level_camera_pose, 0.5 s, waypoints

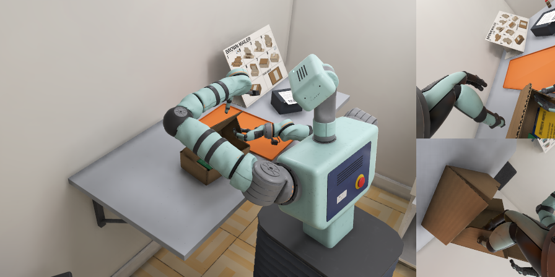R 117 981 1412, -78 8 62, -63 -2 -78, 0, tips 13 34 103, 18 43 104, 4 44 103. L 61 831 1376, -17 98 14, 27 19 -95, 70, tips 13 2 104, 18 -81 105, 4 -81 105. Base. Camera 1098, 0 59 81, 100 0 0
R529745603422508562437498422000t500500500i500500500m500500500 L515708594483598514527519405070t500500500i500500500m500500500 B500500500

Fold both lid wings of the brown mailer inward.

R529745603422508562437499422000t503523488i498481489m500492496 L519712597488599513534516407070
